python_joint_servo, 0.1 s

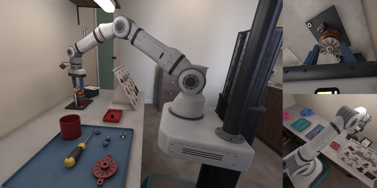R joints 10 53 63 0 64 -87, 741 -122 908, 0 0 -100, 98 -22 0, 53. Torso joints 484. Base. Camera 156 613 1164, 19 -93 -31, -97 -22 6
arm.servo_j([0.177, 0.932, 1.101, -0.004, 1.110, -1.524])
arm.gripper.move(0.053)
torso.move(0.484)
base.move(0.000, 0.000, 0.000)

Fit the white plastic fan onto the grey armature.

arm.servo_j([0.177, 0.938, 1.104, -0.004, 1.099, -1.524])
arm.gripper.move(0.048)
